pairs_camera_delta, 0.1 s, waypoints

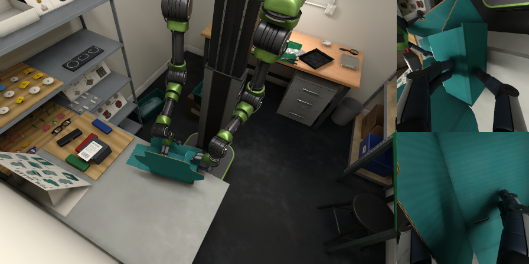R -176 126 1350, -1 77 64, -42 58 -70, 126, tips 0 -75 145, 12 74 147, -12 74 147. L -9 181 1230, -66 28 69, 61 74 28, 40, tips 0 29 146, 12 -27 147, -12 -28 147. Base. Camera 1979, 6 -59 -80

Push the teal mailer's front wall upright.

R: position x=+1 y=+6 z=+13 rotation rx=+0.0 ry=-0.1 rz=+0.0 thumb thumb_x=+0 thumb_y=+0 thumb_z=+0 index index_x=+0 index_y=+0 index_z=+0 middle middle_x=+0 middle_y=+0 middle_z=+0 | L: position x=+0 y=+0 z=+3 rotation rx=+0.1 ry=+0.1 rz=+0.1 grip=-2 thumb thumb_x=+0 thumb_y=+1 thumb_z=+0 index index_x=+0 index_y=+3 index_z=+0 middle middle_x=+0 middle_y=+0 middle_z=+0 | base forward=-1 left=-1 turn_left=+0.0
